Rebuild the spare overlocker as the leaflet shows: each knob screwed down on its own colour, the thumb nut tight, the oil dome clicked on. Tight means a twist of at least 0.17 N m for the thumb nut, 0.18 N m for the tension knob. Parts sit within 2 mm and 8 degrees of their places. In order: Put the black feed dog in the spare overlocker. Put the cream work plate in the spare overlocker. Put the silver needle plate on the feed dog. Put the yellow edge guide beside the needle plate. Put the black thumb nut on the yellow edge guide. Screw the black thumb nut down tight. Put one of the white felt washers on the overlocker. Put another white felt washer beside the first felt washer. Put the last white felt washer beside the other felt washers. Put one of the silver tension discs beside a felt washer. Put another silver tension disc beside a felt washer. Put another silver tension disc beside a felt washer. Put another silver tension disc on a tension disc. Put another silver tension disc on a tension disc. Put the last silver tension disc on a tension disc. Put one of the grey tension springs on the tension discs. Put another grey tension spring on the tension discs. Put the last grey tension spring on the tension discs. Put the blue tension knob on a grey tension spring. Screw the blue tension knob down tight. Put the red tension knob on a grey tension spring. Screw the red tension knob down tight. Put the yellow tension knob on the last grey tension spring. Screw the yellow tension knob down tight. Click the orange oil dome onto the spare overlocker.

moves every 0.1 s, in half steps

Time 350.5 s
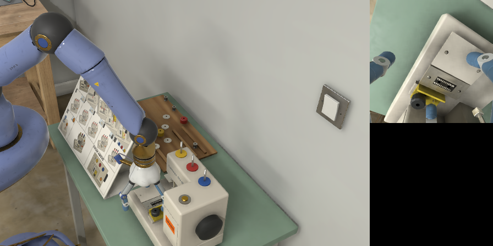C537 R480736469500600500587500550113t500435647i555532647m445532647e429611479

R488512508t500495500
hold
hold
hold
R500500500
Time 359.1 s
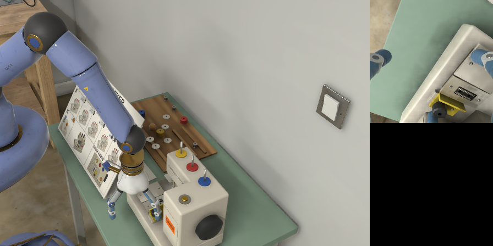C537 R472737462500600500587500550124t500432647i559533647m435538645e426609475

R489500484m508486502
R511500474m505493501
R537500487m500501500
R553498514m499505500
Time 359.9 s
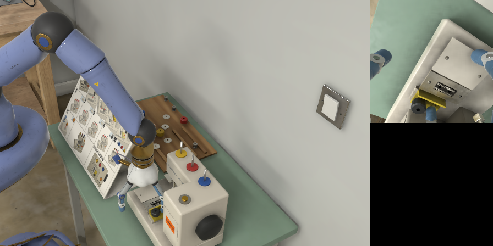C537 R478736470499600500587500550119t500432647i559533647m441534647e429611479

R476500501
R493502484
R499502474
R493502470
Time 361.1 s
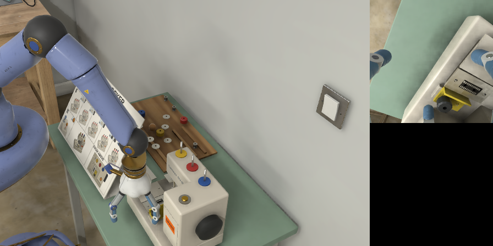C537 R477736460499600501587500550118t500432647i559533647m442529647e427610474

R544500540m500506499
R522502553
R507502536
hold
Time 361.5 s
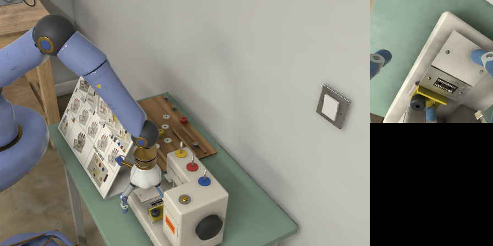C537 R481737468499600500587501550119t500432647i559533647m442534646e430612479

R500500500
hold
R496500502
R476498505
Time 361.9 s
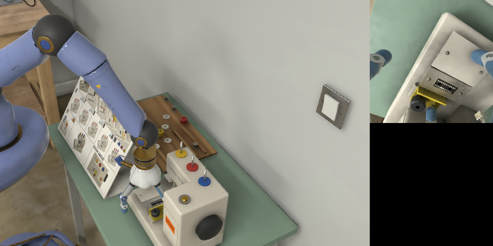C537 R480737468499600500587500550119t500432647i559533647m442534646e430612479

R458498508
R472498497
R493500482m500498501
R497500474
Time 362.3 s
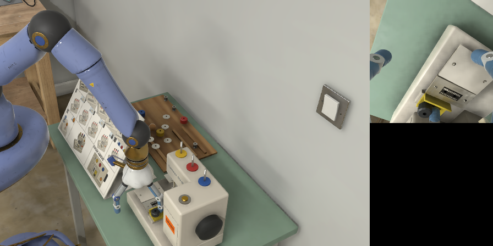C537 R476737467500600500586500551120t500432647i559533647m444541646e428610478

R493500474m499495501
R487500475m497490501
R479498477m497486501
R473498485m500482502
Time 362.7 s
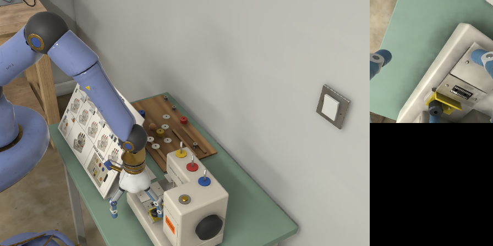C537 R474737463500600500586500551126t500432647i559533647m434541644e427609476

R472498493m506482503
R491498486m509489503
R511500472m503501501e499510478
R539502483m501506500
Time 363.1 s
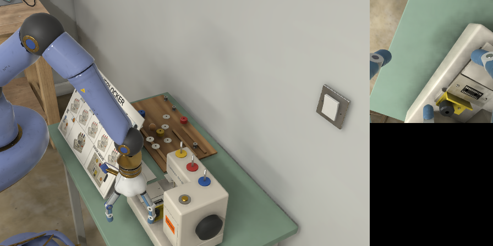C537 R473736459499600500587500550118t500432647i559533647m442529647e425609473

R558500508
R548500540
R526500557
R488498546
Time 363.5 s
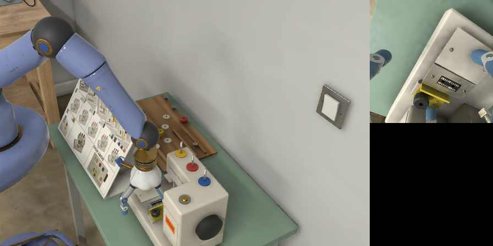C537 R481737468499600500587501550119t500432647i559533647m442533647e430613477

R461496524
R470498501
R493500484
R499500474
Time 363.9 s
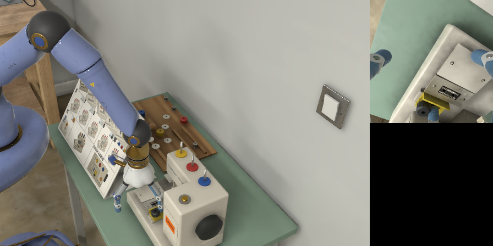C537 R477736468500600500586500551119t500432647i559533647m444538647e428610478

R493500470
R485502473m496493500
R479502477m496489500
R473500485m499486501
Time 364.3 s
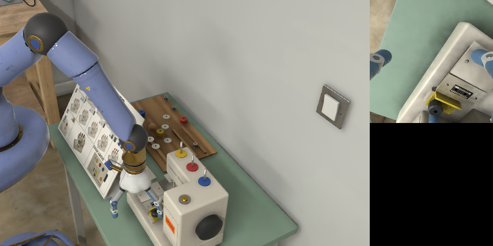C537 R474737463500600500586500551126t500432647i559533647m435540644e426610475

R472498491m505485502
R487498481m508490502
R507500470m504499501
R539502487m501504501
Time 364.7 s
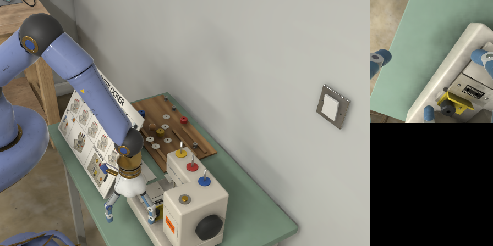C537 R473736459499600500587500550118t500432647i559533647m441530646e425609473

R559500514
R546498544m500503500
R520498557
R484500545
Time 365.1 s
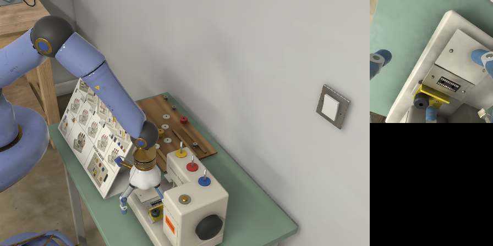C537 R481736468499600500587501550119t500432647i559533647m441534647e430612477

R463502525
R472500499
R491498482
R497498472
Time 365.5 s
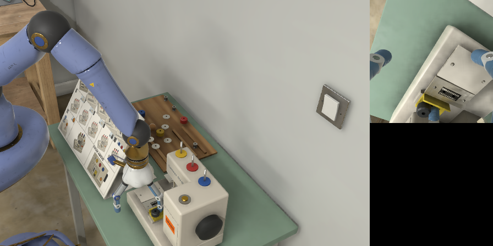C537 R476736468500600500586500551119t500432647i559533647m445539646e428610478

R493498470m498496500
R487500473m495492500
R479500477m493488501
R473498481m495484501
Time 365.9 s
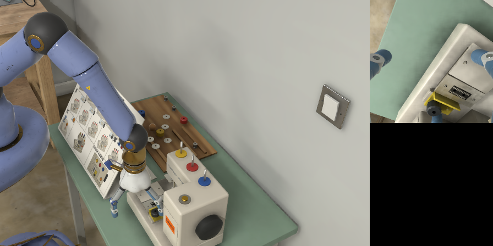C537 R474737463500600500586500551127t500432647i559533647m435545644e426609475

R473498487m501480503
R489498480m508485503
R511500468m505497501
R539502483m503504500
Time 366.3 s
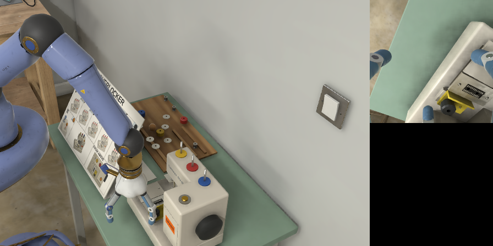C537 R473736458499600501587500550118t500432647i559533647m440529647e425609472

R556500510m501506500
R546500542
R528500555
R510500538
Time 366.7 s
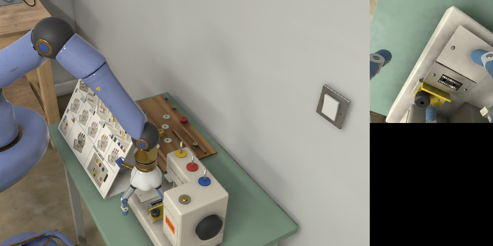C537 R482737467499600500587501550120t500432647i559533647m441534647e430613477

R503500514
hold
hold
R476498507
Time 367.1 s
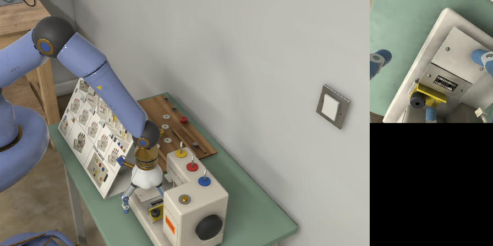C537 R482737468499600500587500550120t500432647i559533647m441534647e430613478

R456498510
R468498499
R493500484
R497502476m501496500
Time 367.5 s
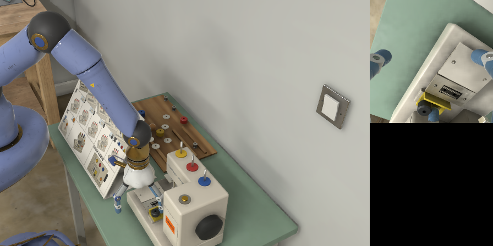C537 R477736467500600500586500550121t500432647i559533647m442539646e428610478

R491502474m500495500
R483500475m501494501
R479500479m501489502
R474500487m504486503
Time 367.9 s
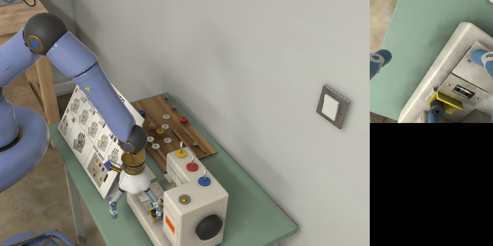C537 R474737462500600500586500550125t500432647i559533647m435539645e426610475

R474500493m507487503
R491500484m508492502
R509500472m503499500
R537500487m500504499
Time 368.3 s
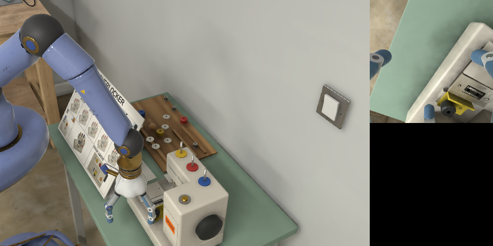C537 R473737459499600500587500550117t500432647i559533647m443529647e425610473

R555498516m498505499
R546500544
R520500555
R486500543m499501500
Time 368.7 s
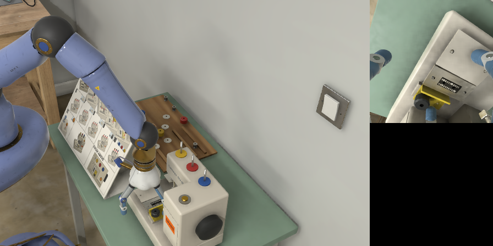C537 R480737468499600500587501550119t500432647i559533647m442533646e430612477

R465500523
R476498499
R493496482
R497498474
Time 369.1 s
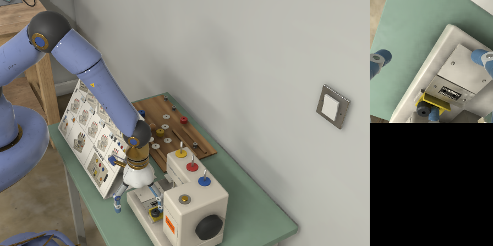C537 R477737468499600500586500551120t500432647i559533647m444539646e428610478

R493500472m498496500
R485500473m497492500
R479500479m498489501
R475498487m501485502
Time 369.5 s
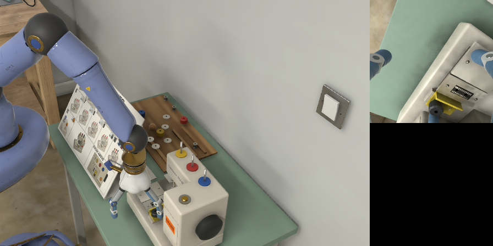C537 R474737463500600500586500551126t500432647i559533647m434540644e427610475

R474500493m507487503
R491500484m509490503
R513500472m505498501
R539498485m501503500
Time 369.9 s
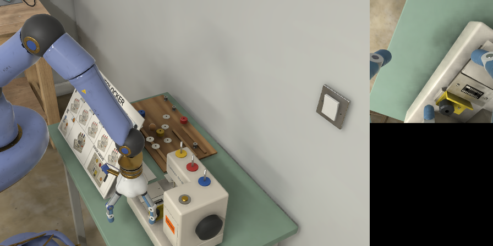C537 R474737459499600500587500550117t500432647i559533647m442529647e426610473

R556496510m499505499
R544498540
R520500555
R486500545
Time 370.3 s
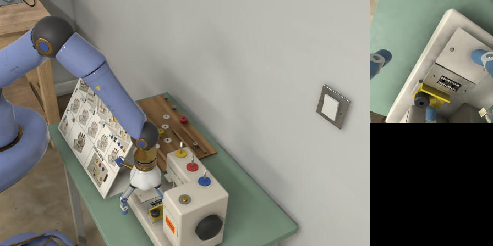C537 R481736468499600500587501550119t500432647i559533647m441534646e430612477

R463500525
R472498501
R493500484
R497500474m500497501
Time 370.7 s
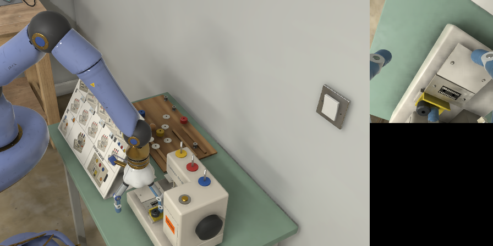C537 R477737468500600500586500550120t500432647i559533647m443538646e428610478

R491500472m499496501
R483500473m499495501
R479498477m499489501
R475498485m502486502
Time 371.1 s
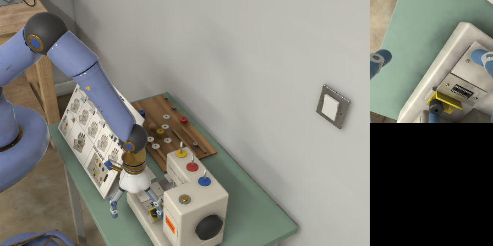C537 R474736463500600500586500551125t500432647i559533647m435540645e426609475

R476498493m507487503
R491498484m508490502
R509500472m504497501
R537498487m500503500
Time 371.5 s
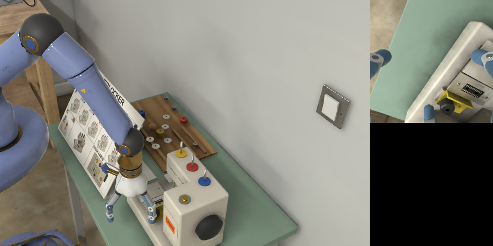C537 R473736459499600500587500550117t500432647i559533647m442529647e425609473

R555496514
R544498540m499504499
R522498553
R509498536
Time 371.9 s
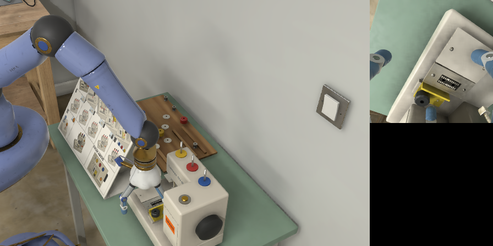C537 R481736467499600500587501550119t500432647i559533647m442533647e429612477

hold
R500500500
hold
R496500502
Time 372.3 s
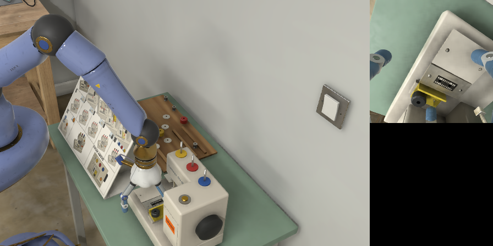C537 R482736468499600500587500550119t500432647i559533647m441534646e430612478

R478500507
R462502510
R474500499
R493500484
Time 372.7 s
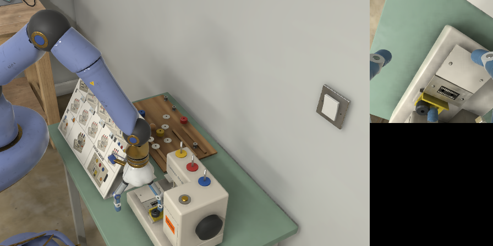C537 R476736469500600500586500550120t500432647i559533647m442538646e428609479

R497502476
R491502472m498496501
R485500473
R479500479m499490502
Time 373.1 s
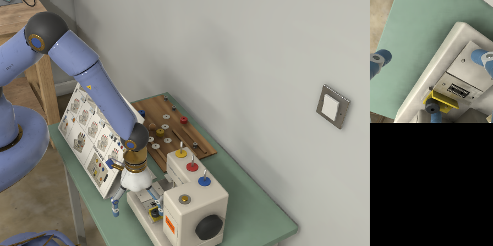C537 R475736464500600500586500551125t500432647i559533647m438545645e427609476

R475502487m502487502
R474502493m507486503
R491502486m509486503
R511502474m506492501
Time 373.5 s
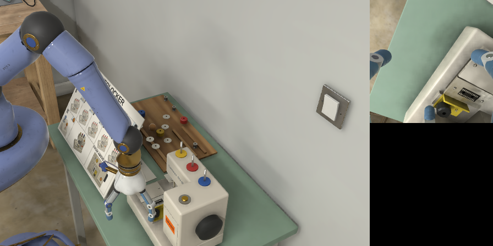C537 R472737461500600500587500550118t500432647i559533647m442529647e425609474

R537502485m501501500
R556502510m499506499
R546502540
R522500557
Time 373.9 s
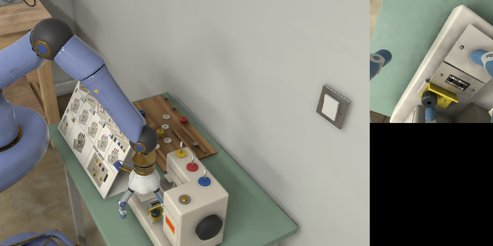C537 R481737465499600500587501550119t500432647i559533647m442533647e430613476

R484498545
R461498522
R474498497
R495498482
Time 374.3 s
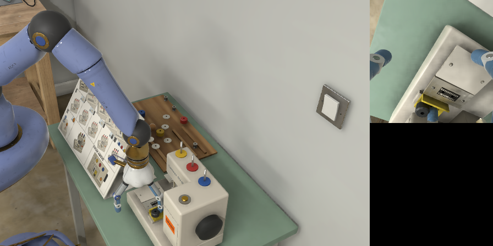C537 R476737469500600500586500550120t500432647i559533647m442538646e428610479

R499498476
R493500474m498496500
R487500473m495493500
R479500477m493490501
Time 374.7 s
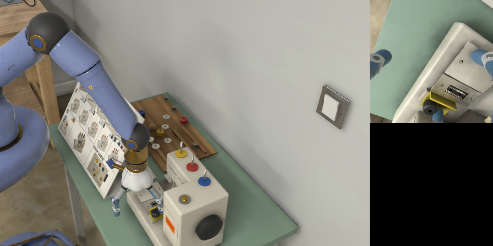C537 R476737465500600501586500552122t500432647i559533647m446546645e427610476

R473500483m492485501
R473498483m494481502
R483500471m497476503
R498500462m501471504
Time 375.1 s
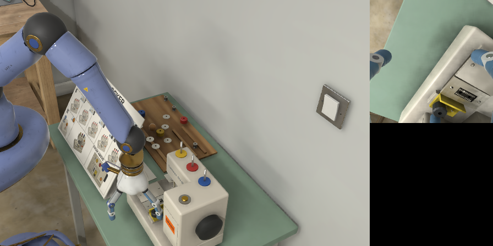C537 R472737461499600500586501552124t500432647i559533647m435537645e426609474

R529500481m507475503
R556502508m504499501
R542502512m503507500
Rm501509500
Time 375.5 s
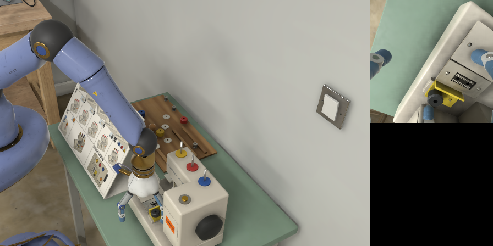C537 R481737461499600500587501550118t500432647i559533647m441530647e429613474

R500498500
hold
Rm500501500
hold
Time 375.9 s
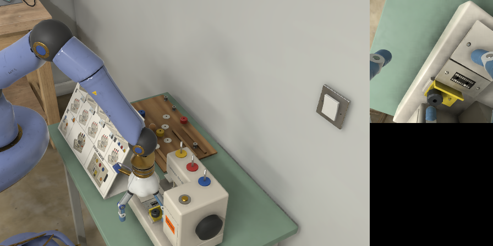C537 R481737461499600500587500550119t500432647i559533647m441534647e429613474

R500498494500492500500t500506500i495497500m505498500
R501494486500478500500t500512500i490495500m510495500
R503490482500470500500t500511500i489494500m510494500
R507486482500468500500t500507500i489494500m510494500
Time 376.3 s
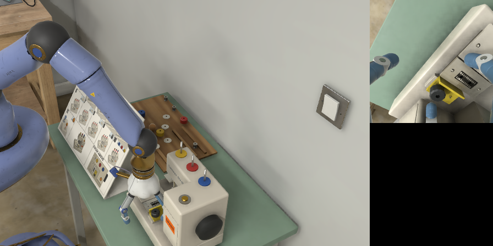C537 R481736458499600500577500564098t500443647i549528646m450529647e428613472

R511488484500466500500t500504500i489494500m510494500
R515492487500466500500t500504500i489494500m510494500e497508476
R516496493500468500500t500506500i489494500m510494500
R518498495500468500500t500507500i490494500m510494500
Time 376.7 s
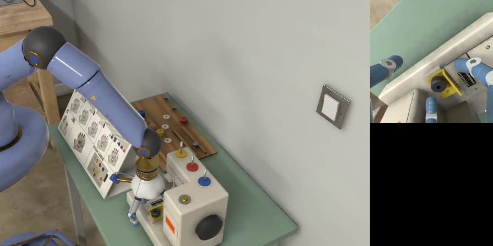C537 R484734455499600500558500581075t500449647i536521647m462522647e427614468

R520500499500466500500t500509500i490494500m510494500
R522500501500466500500t500512500i490494500m511494500
R520500507500468500500t500512500i490494500m511494500
R516500513500466500500t500512500i496498500m505497500
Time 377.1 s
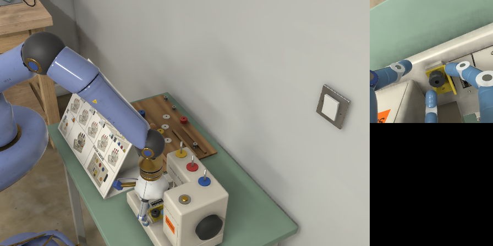C537 R487734456501600500537499593047t500463647i525514647m475515647e428617465

R515500515500448504500t500512500i496498500m504497500
R508500506498418506500t500504499i494497498m506496498
R500502500500422504500t500511496i482490493m518490493
R498504500500462502500t500504500i501500500m503498500
